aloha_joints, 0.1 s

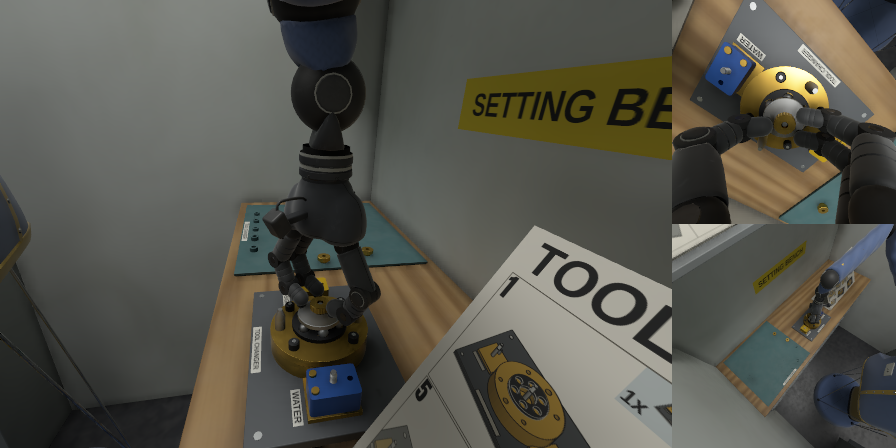R joints 129 58 -130 132 -73 11 51, 562 -352 74, 0 0 -100, -30 95 0, 26, tips 0 -25 158, 15 24 160, -15 23 160. Torso joints 617. Camera 394 -649 328, 49 79 -37, 86 -51 5
[2.254, 1.018, -2.261, 2.302, -1.279, 0.188, 0.889, 0.17, 0.000, -0.025, 0.158, 0.015, 0.024, 0.160, -0.015, 0.023, 0.160, 0.617]

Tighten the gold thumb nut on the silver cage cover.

[2.259, 1.011, -2.271, 2.301, -1.274, 0.189, 0.476, 0.17, 0.000, -0.026, 0.159, 0.015, 0.023, 0.160, -0.015, 0.023, 0.160, 0.618]
